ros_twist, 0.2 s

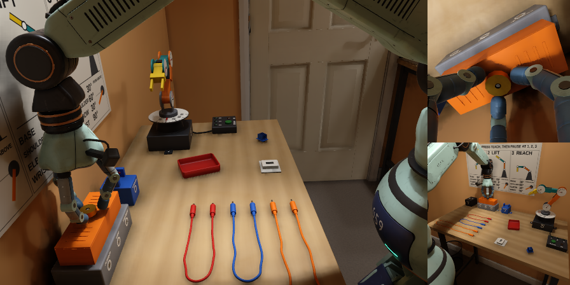R 608 56 106, 0 0 -100, 86 51 0, 31, tips 0 -25 147, 20 11 146, -20 11 146. Base. Camera 371 509 433, 3 -90 -43, -100 0 -6

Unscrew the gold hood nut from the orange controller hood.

twist: {linear: {x: 0.000, y: 0.000, z: -0.002}, angular: {x: 0.00, y: 0.00, z: 0.00}}
gripper: {position: 0.034}
thumb: {thumb_x: 0.000, thumb_y: 0.000, thumb_z: 0.000}
index: {index_x: 0.000, index_y: 0.000, index_z: 0.000}
middle: {middle_x: -0.005, middle_y: 0.006, middle_z: 0.000}
cmd_vel: {linear: {x: 0.000, y: 0.000}, angular: {z: 0.00}}
